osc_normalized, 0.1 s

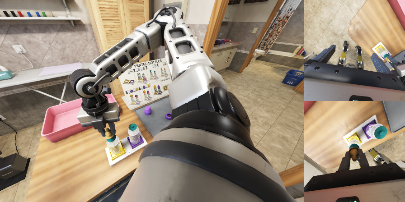R 330 -205 172, 0 0 -100, -77 -64 0, 25. L 401 43 305, 0 0 -100, 0 -100 0, 110. Base. Head -63 39. Camera 79 -77 505, 36 -70 -62, -89 -45 0

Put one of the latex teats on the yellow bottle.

[0.008, -0.001, -0.045, 0.000, 0.000, 0.000, 0.74, 0.000, 0.000, 0.000, 0.000, 0.000, 0.000, -1.00, 0.000, 0.000, 0.000, 0.000, 0.000]
